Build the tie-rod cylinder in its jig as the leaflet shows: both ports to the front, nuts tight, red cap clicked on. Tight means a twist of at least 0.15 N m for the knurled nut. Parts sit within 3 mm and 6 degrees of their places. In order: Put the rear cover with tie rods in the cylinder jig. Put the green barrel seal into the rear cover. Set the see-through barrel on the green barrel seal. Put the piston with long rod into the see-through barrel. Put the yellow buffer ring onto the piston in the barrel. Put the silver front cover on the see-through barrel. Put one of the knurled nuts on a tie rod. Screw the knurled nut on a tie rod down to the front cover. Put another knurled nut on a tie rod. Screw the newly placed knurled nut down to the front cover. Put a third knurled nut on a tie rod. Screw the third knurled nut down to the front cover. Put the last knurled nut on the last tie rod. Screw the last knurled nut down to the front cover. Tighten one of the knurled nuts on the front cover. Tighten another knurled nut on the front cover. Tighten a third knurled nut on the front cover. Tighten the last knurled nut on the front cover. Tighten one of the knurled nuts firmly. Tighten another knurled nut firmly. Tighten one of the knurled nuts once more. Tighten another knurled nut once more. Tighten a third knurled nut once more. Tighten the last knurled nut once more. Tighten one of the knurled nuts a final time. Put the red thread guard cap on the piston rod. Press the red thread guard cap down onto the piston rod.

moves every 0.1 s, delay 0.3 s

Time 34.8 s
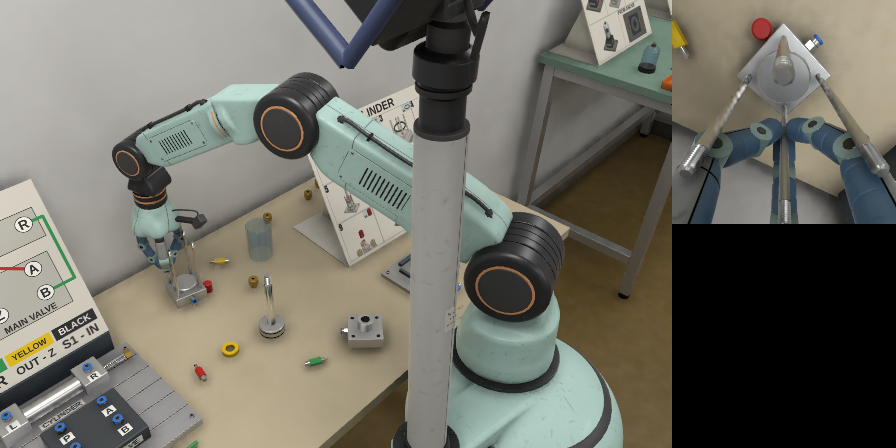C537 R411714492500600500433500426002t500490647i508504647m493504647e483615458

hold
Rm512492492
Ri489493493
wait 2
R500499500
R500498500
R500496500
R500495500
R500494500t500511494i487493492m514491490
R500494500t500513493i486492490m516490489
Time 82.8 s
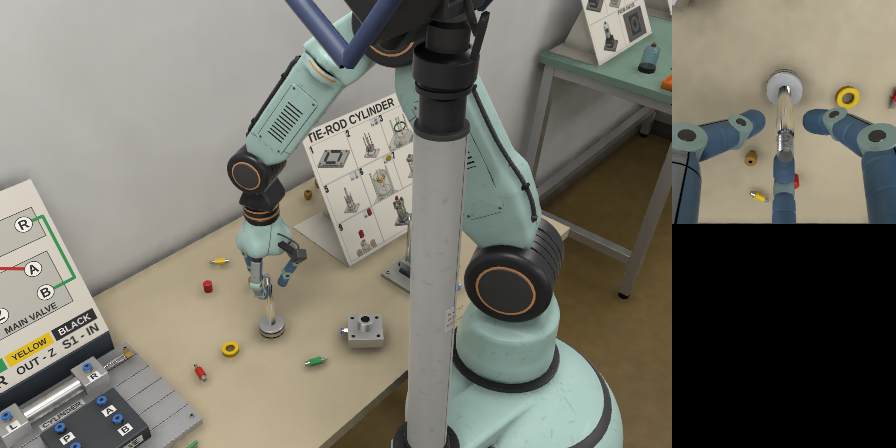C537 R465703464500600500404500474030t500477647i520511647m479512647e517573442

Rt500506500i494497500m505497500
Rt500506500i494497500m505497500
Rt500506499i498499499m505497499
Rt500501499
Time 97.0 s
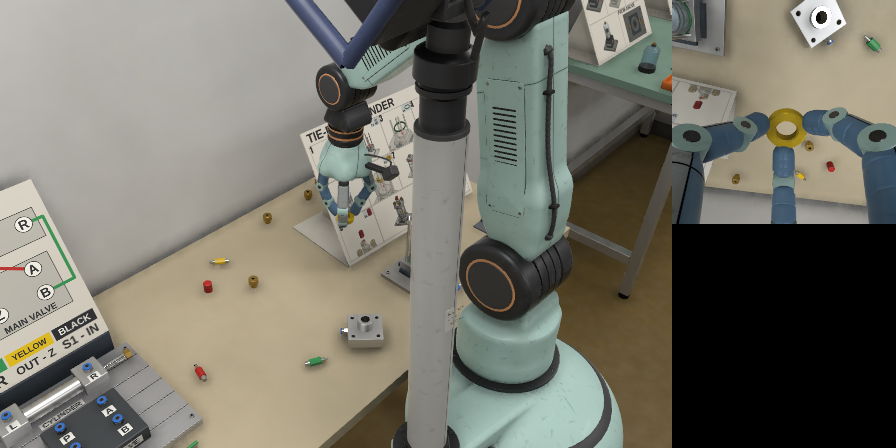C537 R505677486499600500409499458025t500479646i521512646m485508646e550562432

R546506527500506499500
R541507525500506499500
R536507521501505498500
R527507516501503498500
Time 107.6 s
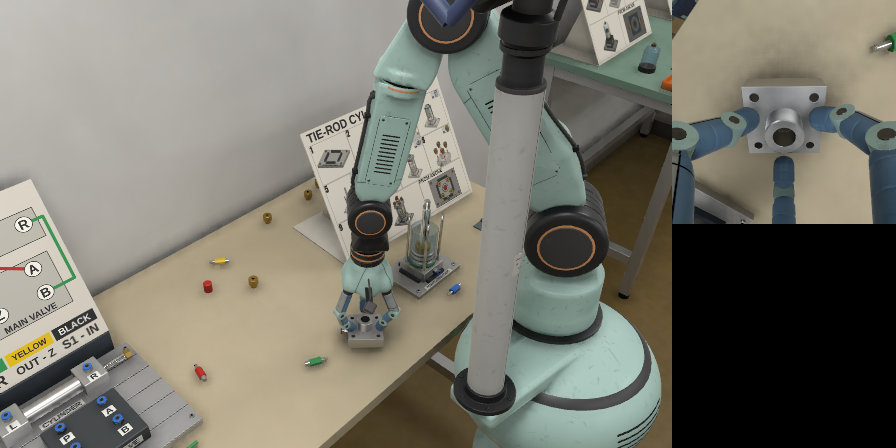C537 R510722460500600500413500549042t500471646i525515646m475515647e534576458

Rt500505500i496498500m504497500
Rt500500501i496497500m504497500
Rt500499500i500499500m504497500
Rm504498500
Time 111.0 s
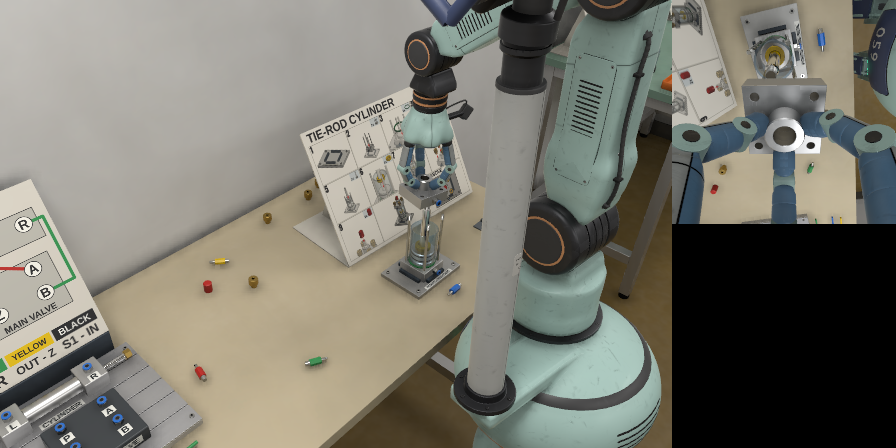C537 R538671501500600499515499401023t500479646i519511646m487508646e582560444

hold
hold
hold
R499502500501501499500
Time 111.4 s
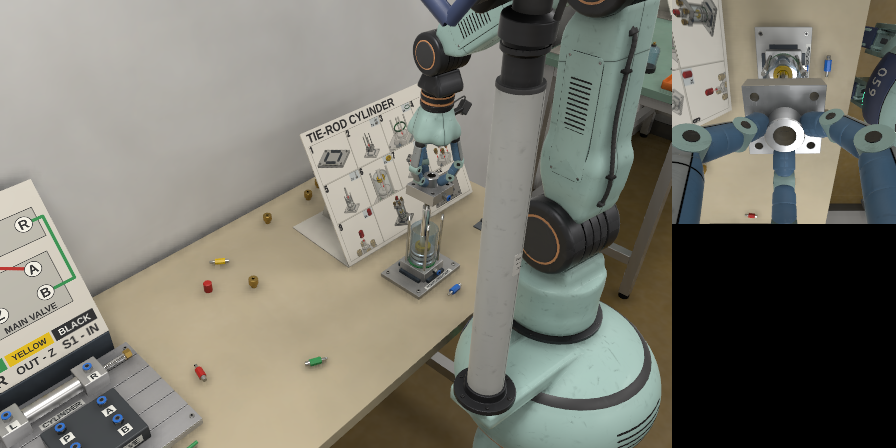C537 R541673505500600500527500404023t500479646i519511646m487508646e580560445

R499505500502501498500
R499510499502500498500
R500515500
R500517500i480487488m517492491
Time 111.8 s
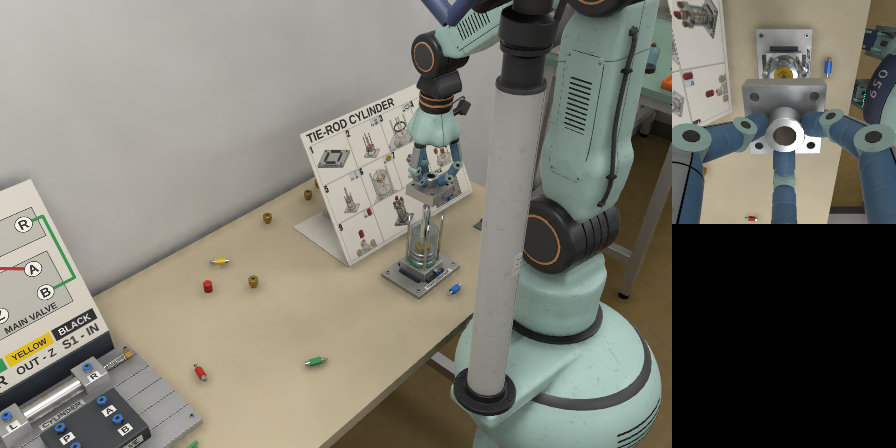C537 R541674505502600501526501403023t500479646i519511646m487508646e580560446

R500515500
R500515500
R500514500
R500510500
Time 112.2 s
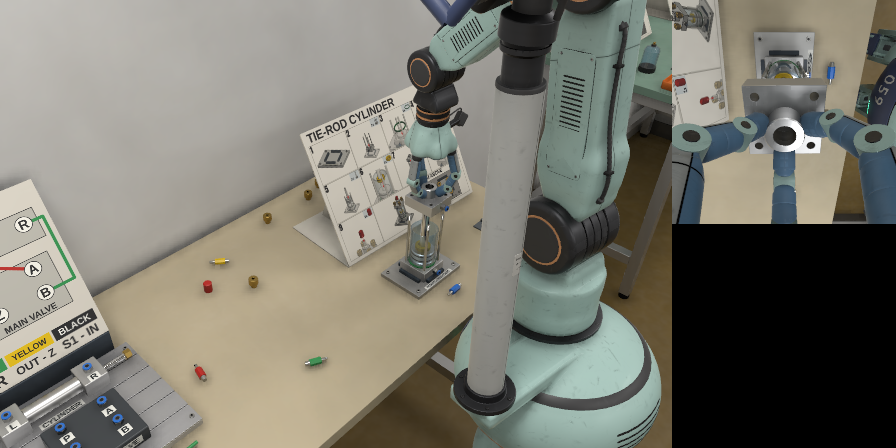C537 R540682505503600502526501403023t500479646i519511646m487508646e577561450

R500507500
R501506500
R501506500
hold
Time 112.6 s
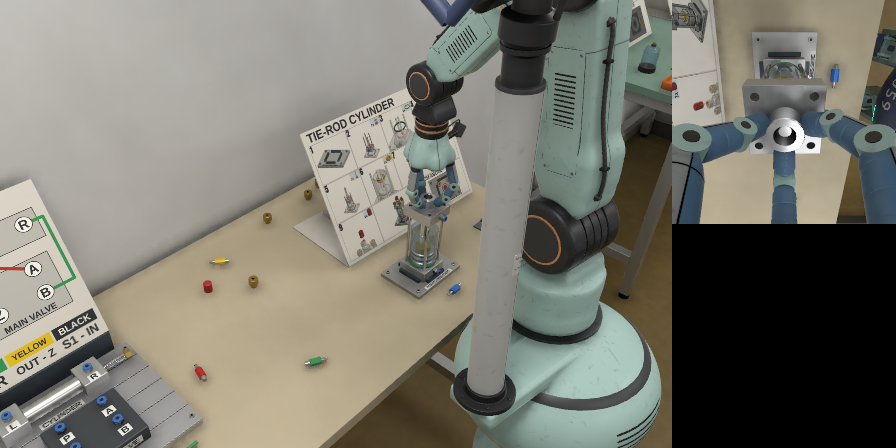C537 R540686505503600502526501403023t500479646i519511646m487508646e574561454

R500500500
hold
hold
R500505500501500499500
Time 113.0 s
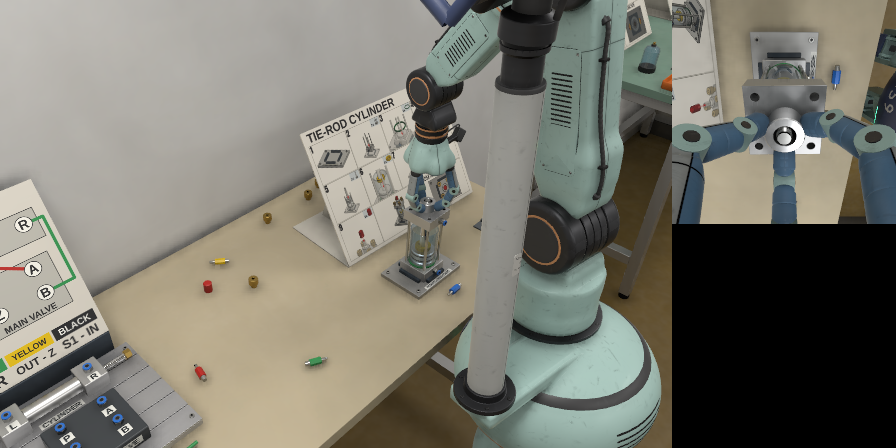C537 R540688505503600502526502403023t500479646i519511646m487508646e573562455

R500510499
R500511499
R500508500
R500507500i480485488m517493491
R500506500
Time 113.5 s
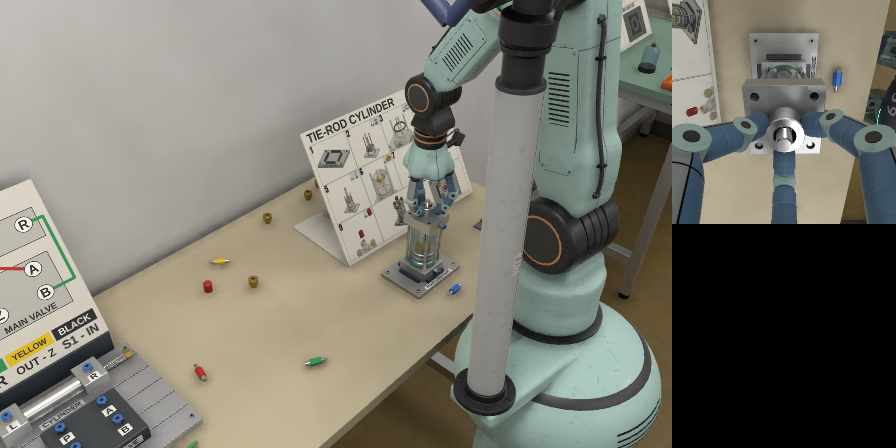C537 R540692505503600503526502403023t500479646i519511646m487508646e572562457

R500505500
R500504500
R500503500
hold
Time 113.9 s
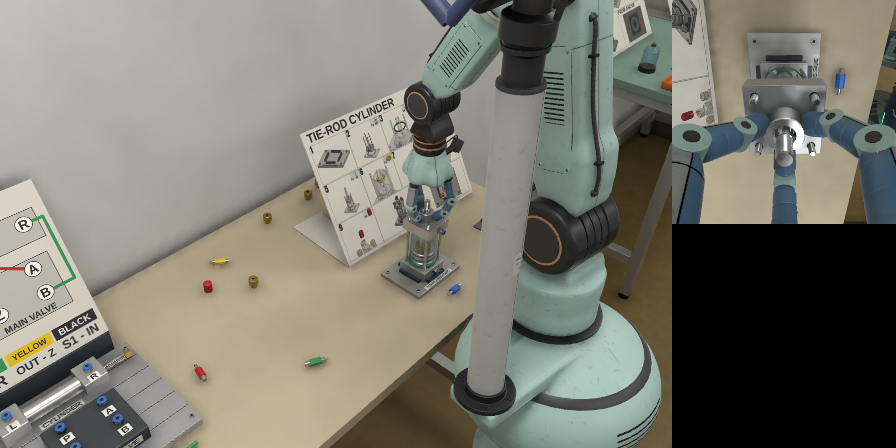C537 R540694505503600503526502403023t500479646i519511646m487508646e570563460

hold
Rt500508497i489492495m508496496
R500499500t500499500i499500500m501500500
R500492500t500498500i502501500m498501500
R500484500t500496500i503502500m497502500
R501476500t500493500i506503500m490506500
R500473501t500496500i504502500m491505500
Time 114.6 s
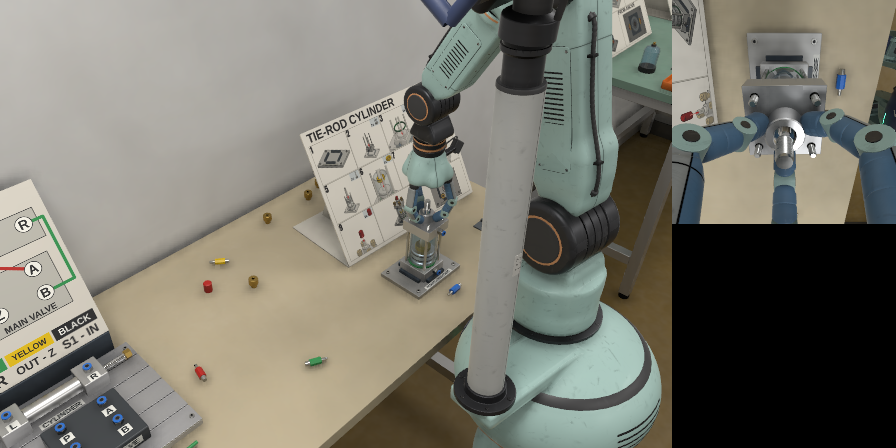C537 R540694505503600503526502403025t500477647i520512647m486509646e570563459

R496472506t500499500i501500500m494503500
R492472512500501500500
R485470523500502500500
R479470532499502500500
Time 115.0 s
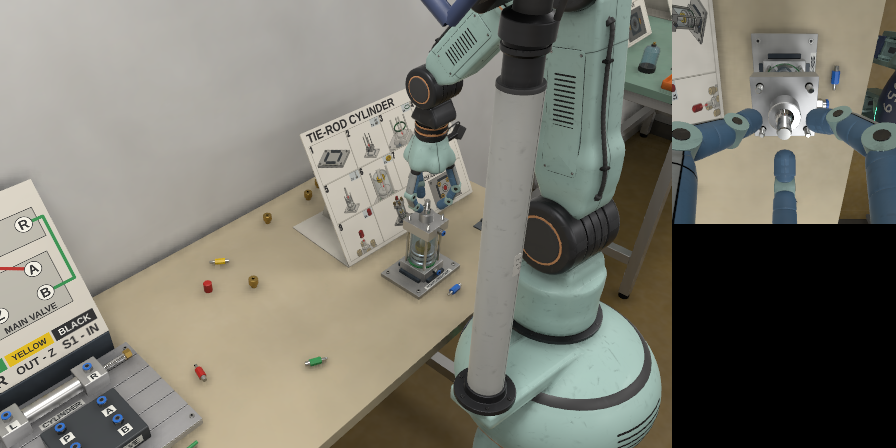C537 R540682506503600503526502403039t500472646i525514647m478514646e576561452

R475469538499503500500
R474470540500503500500
R473473540500503501500
R472475541500503501500
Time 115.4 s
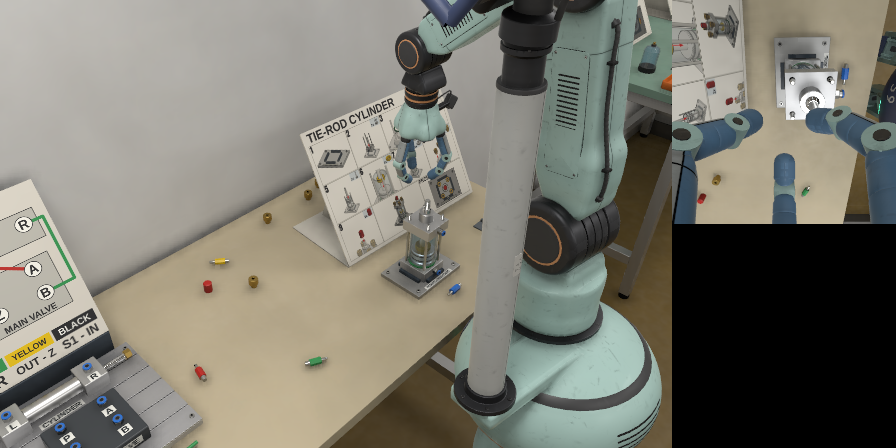C537 R533670516503600503523502403038t500473646i524514647m477514646e573562455

R471478543500503500500
R471482545500503500500
R470488546500502501500
R470493546500502501500
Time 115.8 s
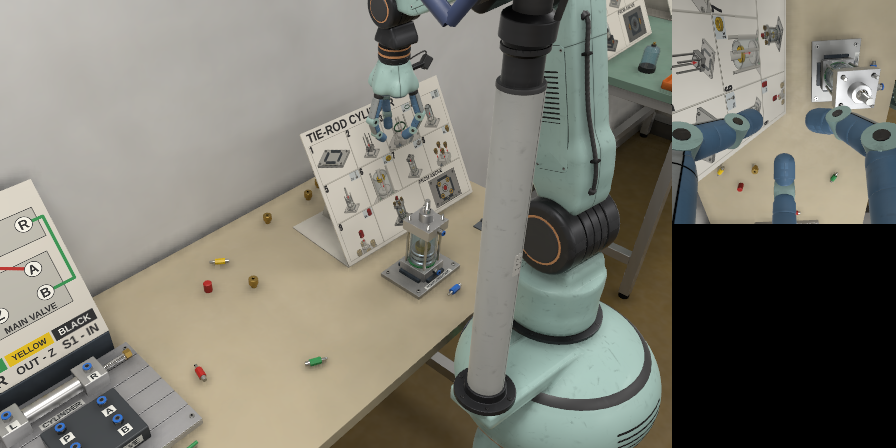C537 R520657536503600502518501402038t500473646i524514647m477514646e565566468

R470499546500503501500
R469505546501503501500
R471517543501503501500
R472527540500503501500
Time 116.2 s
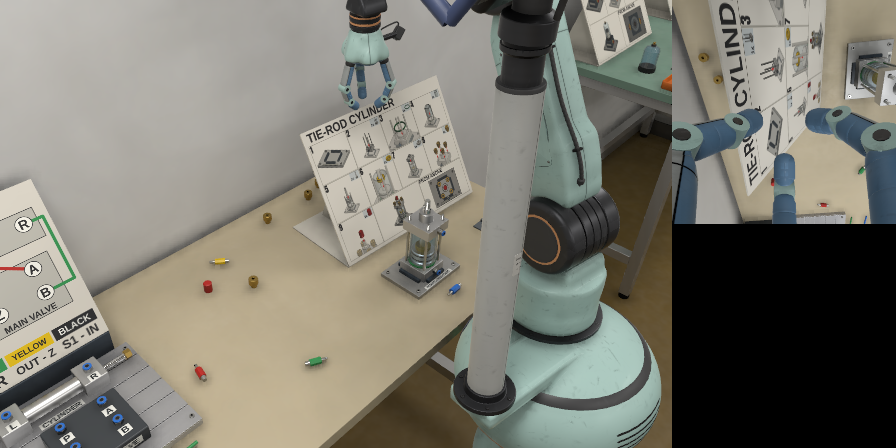C537 R508653553502600501515501401038t500473646i524514647m477514646e554576485

R476538535500503501500
R481545527501503501500
R486550520501503501500
R490553515501502501500
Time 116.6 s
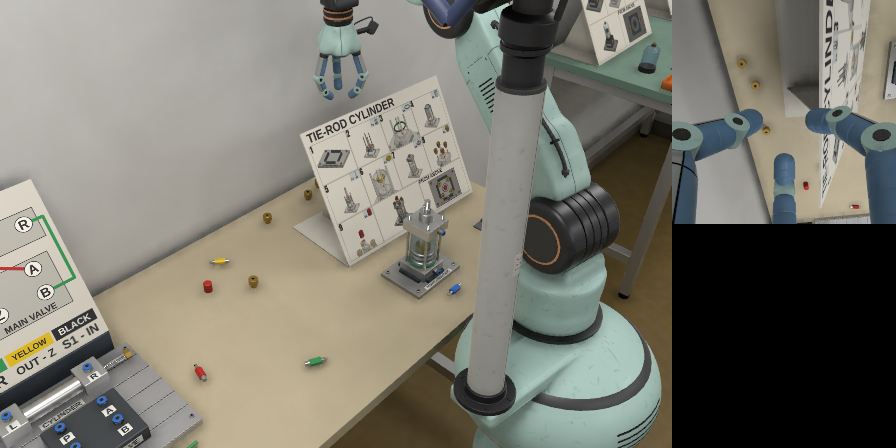C537 R495664573502600500510500401038t500473646i524514647m477514646e543593501

R492555513501502501500
R492556512500503501500
R493556511500503501500
R493555510500503501500
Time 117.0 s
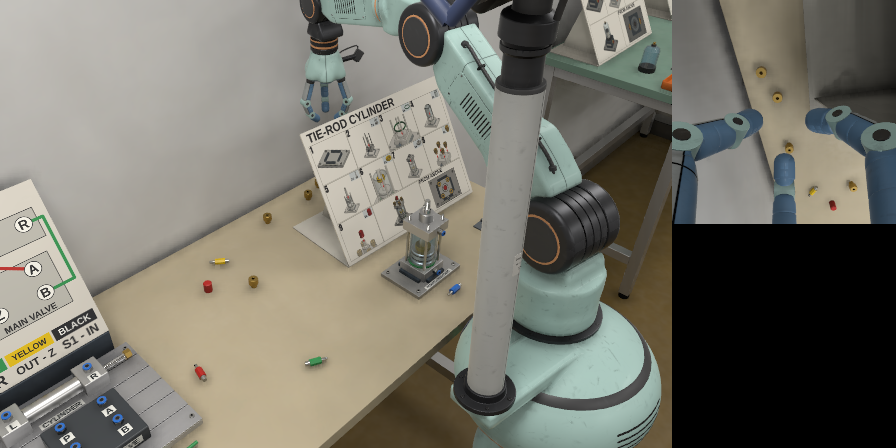C537 R490683580501600500507500400038t500473646i524514647m477514646e537607509

R494548509
R495541508501502500500
R496530506501502500500
R498520504
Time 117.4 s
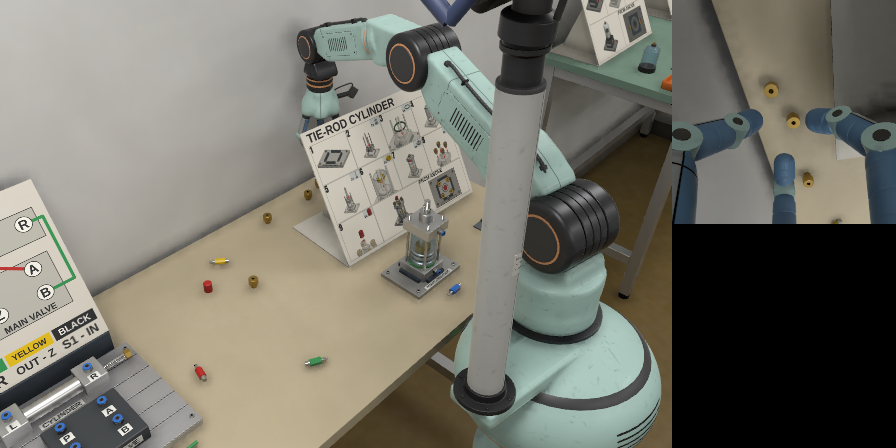C537 R487707584500600499503499400038t500473646i524514647m477514646e533623515

R499510502500501501500
hold
hold
R500502500500502500500
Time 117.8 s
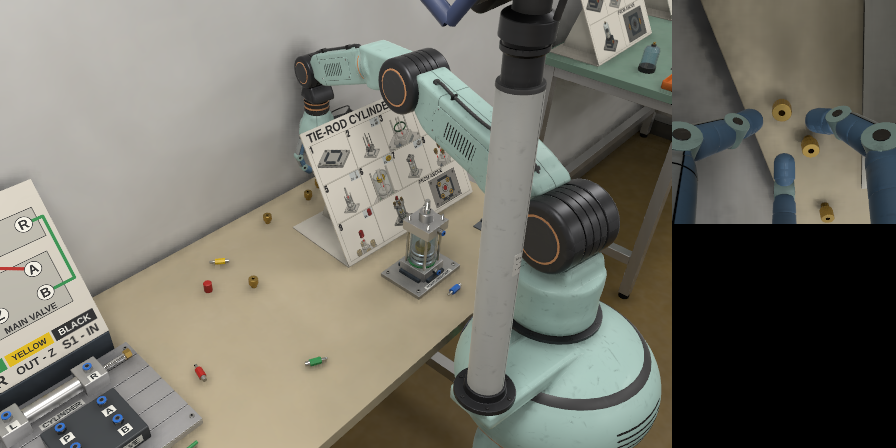C537 R486718587501600500501500400038t500473646i524514647m477514646e532631518

R500505500500505500500
R500507500500508500500
R500507500500510500500
R499508500500512500500
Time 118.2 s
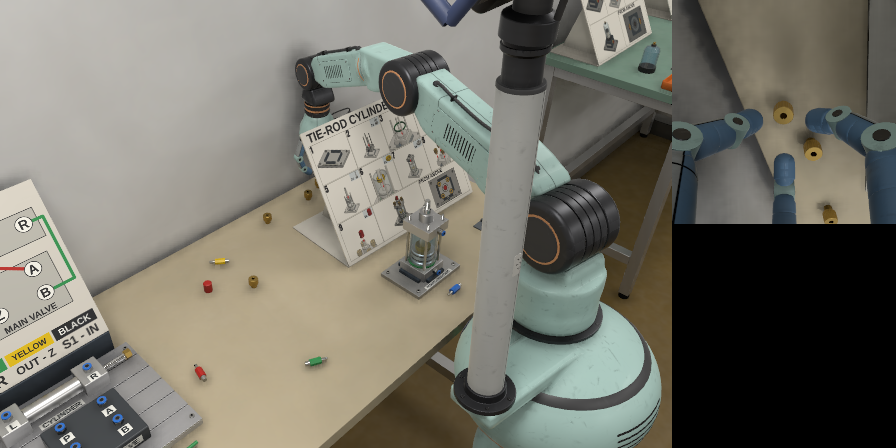C537 R486719587500600500497500400038t500473646i524514647m477514646e532631518

R499509500500512500500
R499510501500509500500
R500512501500506500500
R500512500
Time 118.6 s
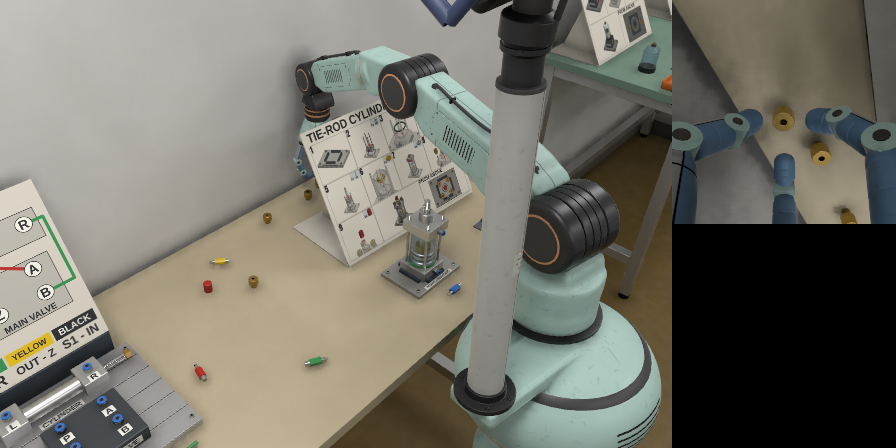C537 R486722587500600500482500402038t500473646i524514647m477514646e532634518

R500510500501501500500
R500506500
hold
hold
